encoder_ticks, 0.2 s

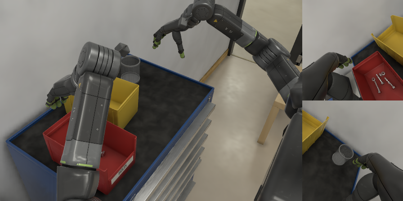R joints 85 57 -53 89 -111 88 -155, 547 -366 192, -1 0 -100, 100 0 -1, 96, tips 15 -12 123, 21 106 124, 4 106 125, -13 107 122, -28 104 102. L joints 93 23 -55 87 56 -105 50, 552 103 244, 0 0 -100, -100 0 0, 96, tips 15 12 123, 21 -106 124, 4 -106 125, -13 -107 122, -28 -104 102. Torso joints 321. Camera 109 476 770, 38 -64 -66, -84 -54 4
3017,2700,1441,3063,780,3055,285,96,15,-12,123,21,106,124,4,106,125,-13,107,122,-28,104,102,3108,2305,1423,3041,2682,851,2613,96,15,12,123,21,-106,124,4,-106,125,-13,-107,122,-28,-104,102,321

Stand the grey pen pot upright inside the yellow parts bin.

3029,2641,1425,2977,751,3032,256,96,15,-12,123,21,106,124,4,106,125,-13,107,122,-28,104,102,3108,2305,1423,3041,2682,850,2614,96,15,12,123,21,-106,124,4,-106,125,-13,-107,122,-28,-104,102,321
